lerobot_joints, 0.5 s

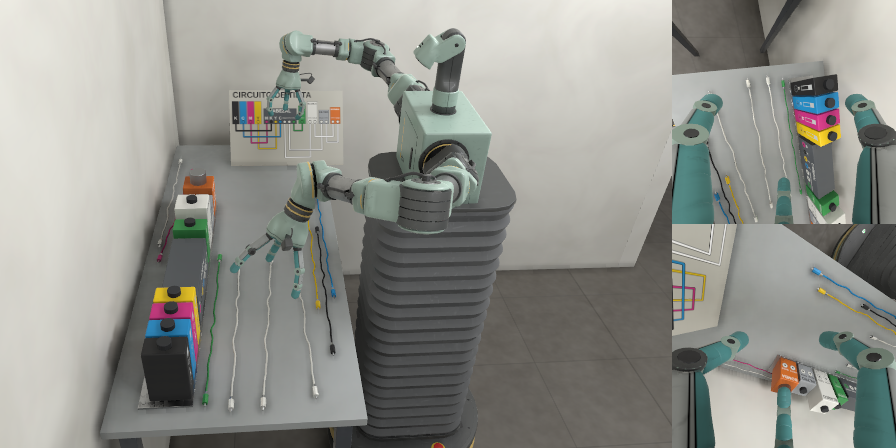R joints 123 83 -116 88 132 -108 -47, 421 -564 319, 13 8 -99, 6 99 9, 89, tips 0 -53 146, 46 26 147, -46 26 146. L joints 135 61 -135 124 101 -84 -71, 484 368 342, 42 18 -89, 82 34 46, 142, tips 0 82 147, 71 -41 147, -71 -41 147. Torso joints 506. Base. Camera 469 1412 1181, -10 -82 -56, -99 10 4
{"right_j1.pos": 122.7, "right_j2.pos": 82.6, "right_j3.pos": -116.0, "right_j4.pos": 87.8, "right_j5.pos": 132.4, "right_j6.pos": -107.7, "right_j7.pos": -47.2, "right_grip.pos": 63, "right_thumb_x.pos": 0.0, "right_thumb_y.pos": -52.7, "right_thumb_z.pos": 146.3, "right_index_x.pos": 45.6, "right_index_y.pos": 26.2, "right_index_z.pos": 146.6, "right_middle_x.pos": -45.6, "right_middle_y.pos": 26.2, "right_middle_z.pos": 146.4, "left_j1.pos": 134.7, "left_j2.pos": 61.0, "left_j3.pos": -134.7, "left_j4.pos": 124.3, "left_j5.pos": 100.8, "left_j6.pos": -84.3, "left_j7.pos": -71.3, "left_grip.pos": 100, "left_thumb_x.pos": 0.0, "left_thumb_y.pos": 82.0, "left_thumb_z.pos": 146.6, "left_index_x.pos": 71.0, "left_index_y.pos": -41.0, "left_index_z.pos": 146.6, "left_middle_x.pos": -71.1, "left_middle_y.pos": -41.0, "left_middle_z.pos": 146.6, "t1.pos": 506.4, "forward.pos": 0.0, "left.pos": 0.0, "turn_left.pos": 0.0}

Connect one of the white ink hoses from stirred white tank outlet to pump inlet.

{"right_j1.pos": 122.5, "right_j2.pos": 82.5, "right_j3.pos": -116.1, "right_j4.pos": 87.8, "right_j5.pos": 132.1, "right_j6.pos": -107.2, "right_j7.pos": -47.4, "right_grip.pos": 63, "right_thumb_x.pos": 0.0, "right_thumb_y.pos": -52.7, "right_thumb_z.pos": 146.3, "right_index_x.pos": 45.2, "right_index_y.pos": 26.1, "right_index_z.pos": 146.6, "right_middle_x.pos": -45.5, "right_middle_y.pos": 26.1, "right_middle_z.pos": 146.5, "left_j1.pos": 134.4, "left_j2.pos": 61.0, "left_j3.pos": -134.7, "left_j4.pos": 124.4, "left_j5.pos": 100.5, "left_j6.pos": -84.2, "left_j7.pos": -71.1, "left_grip.pos": 100, "left_thumb_x.pos": 0.0, "left_thumb_y.pos": 82.0, "left_thumb_z.pos": 146.6, "left_index_x.pos": 71.1, "left_index_y.pos": -41.1, "left_index_z.pos": 146.5, "left_middle_x.pos": -71.1, "left_middle_y.pos": -41.0, "left_middle_z.pos": 146.5, "t1.pos": 489.0, "forward.pos": -0.1, "left.pos": -0.2, "turn_left.pos": 0.0}
